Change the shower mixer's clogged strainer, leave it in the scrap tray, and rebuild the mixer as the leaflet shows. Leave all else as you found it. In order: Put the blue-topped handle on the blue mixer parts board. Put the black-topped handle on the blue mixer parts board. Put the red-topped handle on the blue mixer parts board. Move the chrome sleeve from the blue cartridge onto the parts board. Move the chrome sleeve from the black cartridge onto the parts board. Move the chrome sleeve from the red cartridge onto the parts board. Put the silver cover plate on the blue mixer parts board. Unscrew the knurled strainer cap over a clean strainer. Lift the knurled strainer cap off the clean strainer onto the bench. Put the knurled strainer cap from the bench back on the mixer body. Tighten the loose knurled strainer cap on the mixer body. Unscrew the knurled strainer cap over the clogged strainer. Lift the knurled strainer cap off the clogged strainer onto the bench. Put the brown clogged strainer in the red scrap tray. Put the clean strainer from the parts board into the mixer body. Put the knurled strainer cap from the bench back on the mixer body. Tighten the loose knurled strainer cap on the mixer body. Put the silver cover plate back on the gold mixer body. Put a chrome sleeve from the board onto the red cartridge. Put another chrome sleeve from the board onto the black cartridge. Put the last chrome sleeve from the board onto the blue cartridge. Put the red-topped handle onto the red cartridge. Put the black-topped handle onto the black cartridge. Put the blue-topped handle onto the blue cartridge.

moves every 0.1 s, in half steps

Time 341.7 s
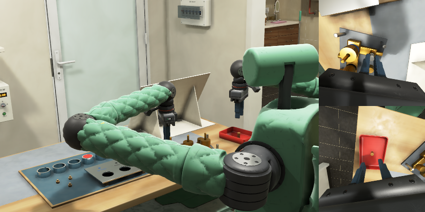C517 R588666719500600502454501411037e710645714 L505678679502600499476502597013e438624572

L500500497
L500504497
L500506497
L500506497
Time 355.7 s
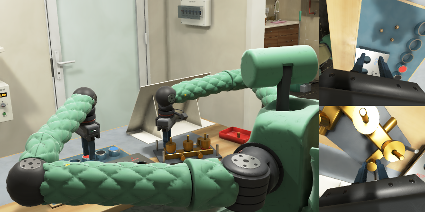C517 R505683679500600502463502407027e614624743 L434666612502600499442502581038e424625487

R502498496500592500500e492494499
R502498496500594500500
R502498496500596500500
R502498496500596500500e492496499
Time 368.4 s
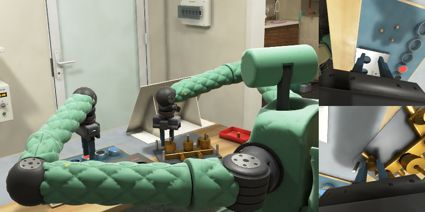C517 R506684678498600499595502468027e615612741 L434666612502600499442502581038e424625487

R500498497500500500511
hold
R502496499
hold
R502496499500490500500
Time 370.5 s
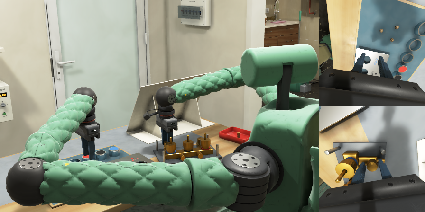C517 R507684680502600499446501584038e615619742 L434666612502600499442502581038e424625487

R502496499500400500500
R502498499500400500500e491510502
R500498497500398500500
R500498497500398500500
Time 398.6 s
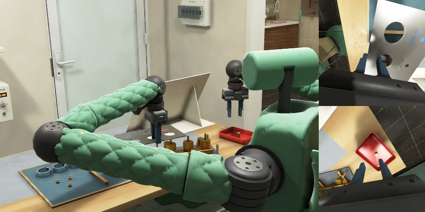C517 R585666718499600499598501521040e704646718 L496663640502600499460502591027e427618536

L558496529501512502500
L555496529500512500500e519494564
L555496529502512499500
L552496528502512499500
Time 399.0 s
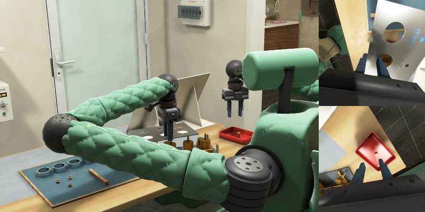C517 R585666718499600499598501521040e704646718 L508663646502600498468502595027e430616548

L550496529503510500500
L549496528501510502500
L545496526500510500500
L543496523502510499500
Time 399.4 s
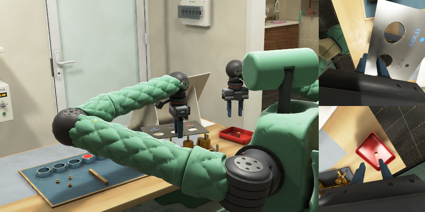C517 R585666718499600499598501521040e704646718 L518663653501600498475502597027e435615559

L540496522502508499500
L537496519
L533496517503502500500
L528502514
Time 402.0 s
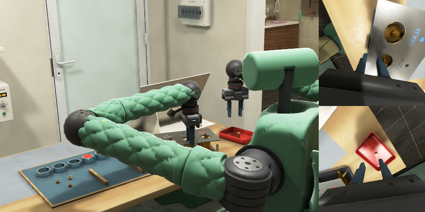C517 R585666718499600499598501521040e704646719 L529674659502600498479502598027e439621572

L500500497
hold
hold
L499498498
L500500500
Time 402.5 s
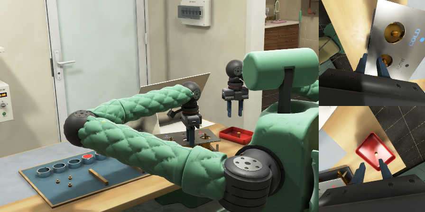C517 R585666718499600499598501521040e704646719 L529675660502600498479502598027e439622572

hold
L502498499500500500515
L500498497500500500505
hold
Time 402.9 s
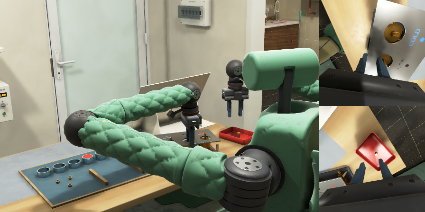C517 R585666718499600499598501521040e704646719 L529675660502600498479502598027e439622572

hold
hold
hold
L502486499
L502474499e504486505
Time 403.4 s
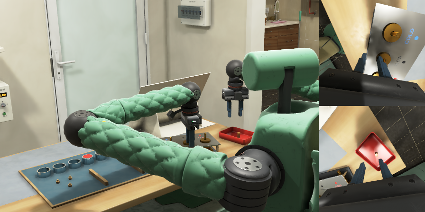C517 R585666718499600499598501521040e704646719 L529675660502600498479502598032e439622572

L500462497
L502458496
L500454497
L498448497
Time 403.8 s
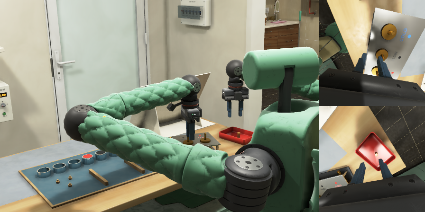C517 R585666718499600499598501521040e704646718 L529667660502600498479502598032e440616571

L482448493
L467454490
L449470486
L438484482
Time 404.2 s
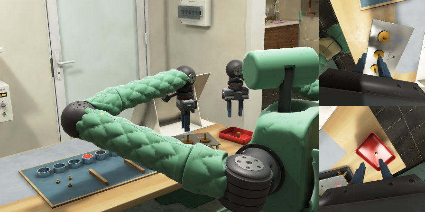C517 R585666718499600499598501521040e704646718 L523658658502600498479502598032e438613566

L431496482
L424500483500500500537
L423502481
L417502480
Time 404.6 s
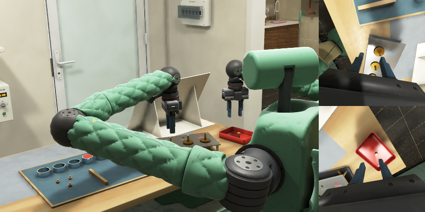C517 R585666718499600499598501521040e704646718 L507658655502600498479502598058e433616555

L414502480
L411502483
L410502481e483512448
L413502479
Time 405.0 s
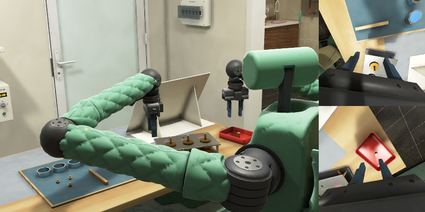C517 R585666718499600499598501521040e705646718 L489659652502600498479502598069e428619542

L412500477501498502500
L409502479
L405504477
L407506478
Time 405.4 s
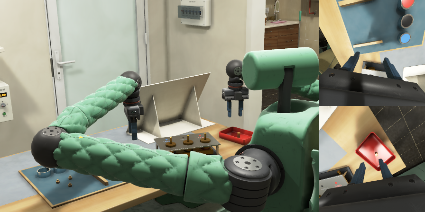C517 R585666718499600499598501521040e705646718 L469660648502600499478502598069e425622531

L409504477
L408502475e495510464
L403500476
L405500477500498500500
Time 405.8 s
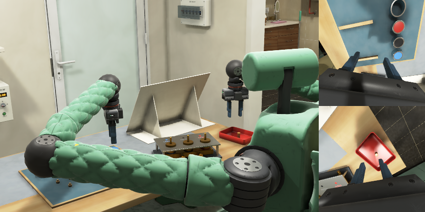C517 R585666718499600499598501521040e705647718 L450662643502600499478502598069e424624521

L403500479
L409502479
L409500479e498504484
L409500479
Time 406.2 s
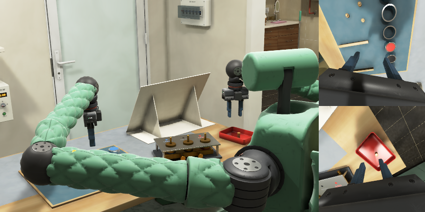C517 R585666718499600499598501521040e705647718 L430662639503600499478502597069e423626515

L411502480
L413506479
L417506480501498502500
L418504482
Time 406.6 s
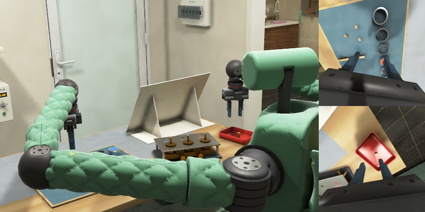C517 R585666718499600499598501521040e705646718 L411663636503600499477502597069e423627511

L423506481e499504506
L425506482
L431508482
L438512485
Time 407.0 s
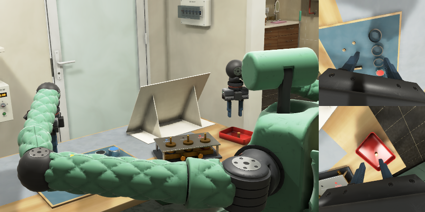C517 R585666718499600499598501521040e705646718 L396665633502600499477502597069e422628510

L445524487
L454534490
L469542489
L483542491e499518508
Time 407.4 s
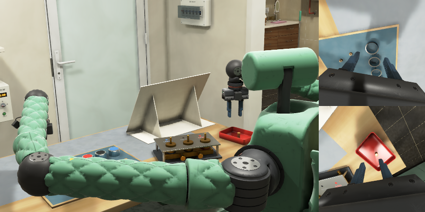C517 R585666718499600499598501521040e705646718 L386672631502600499477502597069e422632510

L490542493
L496536495
L500532497
L502526499
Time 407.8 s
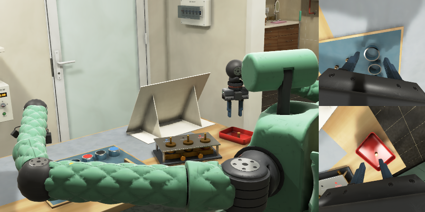C517 R585666718499600499598501521040e705647718 L385681630502600499477501597069e422635509

L502516499
hold
hold
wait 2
L502500499
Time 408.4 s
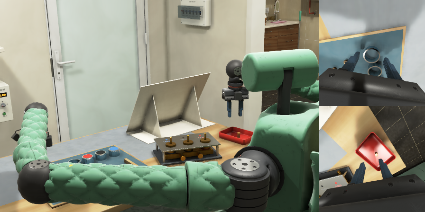C517 R585666718499600499598501521040e705647718 L385683630502600499477501597069e422636509

L503506498
L503512498
L502516496
L500520497
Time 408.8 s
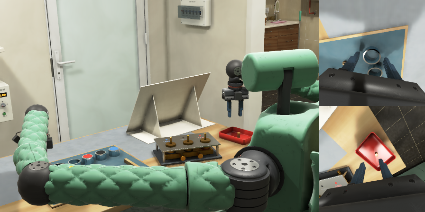C517 R585666718499600499598501521040e705647718 L385686630502600499477501597069e422638509

L500520497
L500516497
L500510497
hold
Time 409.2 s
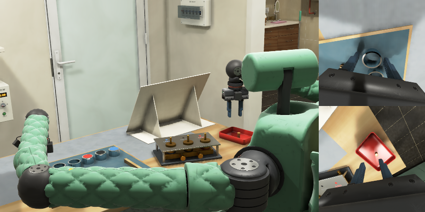C517 R585666718499600499598501521040e705647718 L385690630502600499477501597069e422640509

hold
L503496498500500500460
L503498498500500500460
L500498497500500500460
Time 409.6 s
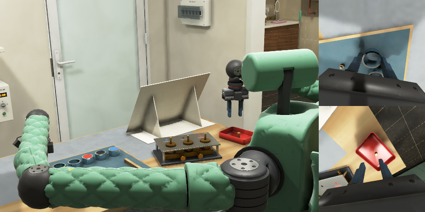C517 R585666718499600499598501521040e705647718 L385690630502600499477501597051e422640509

L500498497500500500460
L500496497500500500490
L500496497500500500490
L500498497500500500490
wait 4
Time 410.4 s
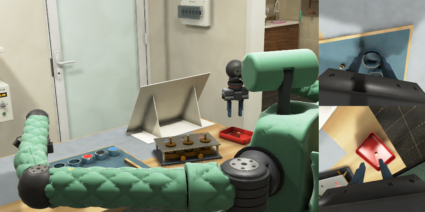C517 R585666718499600499598501521040e705647718 L385690630502600499477502597050e422640509

L500486500
L500472500
L502462499
L503460498e501482514
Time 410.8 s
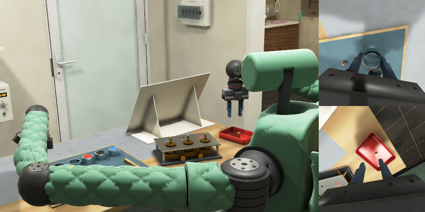C517 R585666718499600499598501521040e705647718 L385685631502600499477502597050e422638509

L506454498
L510450500
L520452503
L532454506
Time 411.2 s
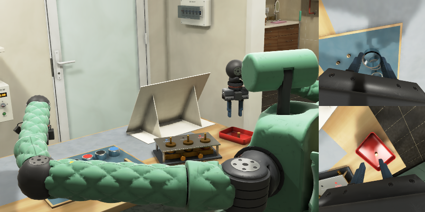C517 R585666718499600499598501521040e705647718 L388676631502600499477502597050e422634510

L549462508
L559474511
L569482515e501492517
L573484517
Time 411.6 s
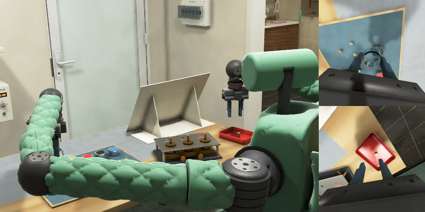C517 R585665718499600499598501521040e705647718 L401671634502600499477502597050e422631510

L576484517
L575486516
L576486517
L580484519e503492530
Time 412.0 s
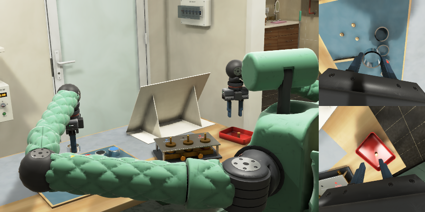C517 R585666718499600499598501521040e705647718 L417668639502600499477502597050e422630513

L583484520
L587484521
L587482521
L590484519
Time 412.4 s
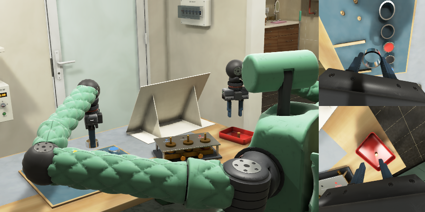C517 R585666718499600499598501521040e704648719 L434665644502600499477502597050e423627518

L593484519e506488544
L594484521
L593484522
L595484523
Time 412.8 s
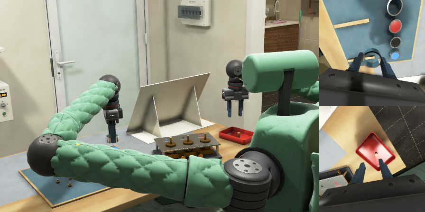C517 R585666718499600499598501521040e704648719 L454663649502600499477502597050e424624526

L595484523
L595482523
L593486522e513486560
L595490523
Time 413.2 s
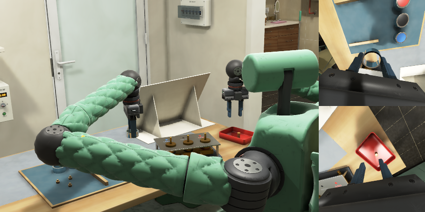C517 R585665718499600499598501521040e704647719 L473660654502600499477502597050e427621536

L597492524
L597496524
L594496524
L593496522
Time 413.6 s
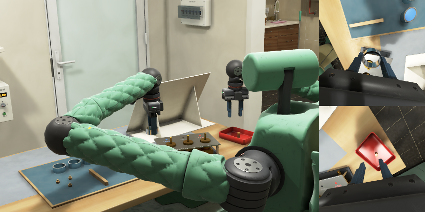C517 R585666718499600499598501521040e704647719 L493660659502600499477502597050e430619549

L591496521e528488569
L591496521
L587496521
L583498520
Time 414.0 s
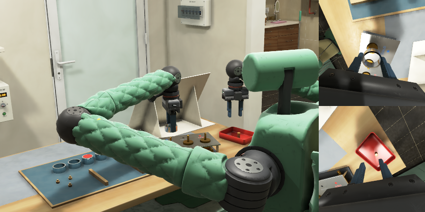C517 R585666718499600499598501521040e704647719 L512659664502600498477502597050e436616563

L579498518
L579496518
L575496516
L574498514
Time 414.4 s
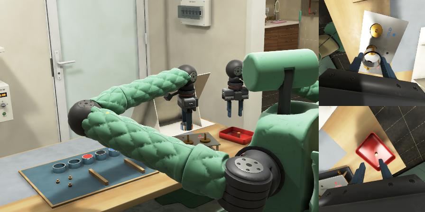C517 R585666718499600499598501521040e704647719 L528659668502600498477502597050e443614575

L572498515
L569496515
L562502515
L555512513
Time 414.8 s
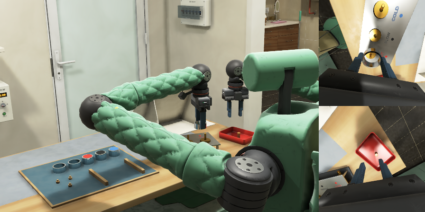C517 R585666718499600499598501521040e704647719 L542660672502600498477502597050e450613585

L536526508
L521538501
L508542497
L502540496
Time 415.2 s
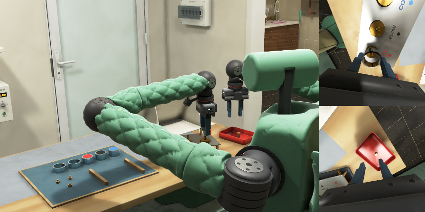C517 R585666718499600499598501521040e704647719 L545668673502600499477502597050e452616589

L500532497e500518507
L500526497
L500512497
hold
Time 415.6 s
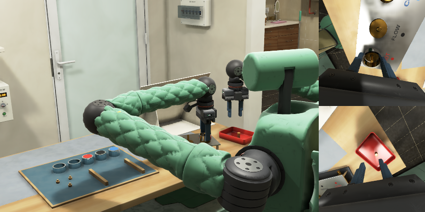C517 R585666718499600499598501521040e704647719 L545673673502600499477502597050e452619589

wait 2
L500498497
hold
L502498496
L502498496
L502500496
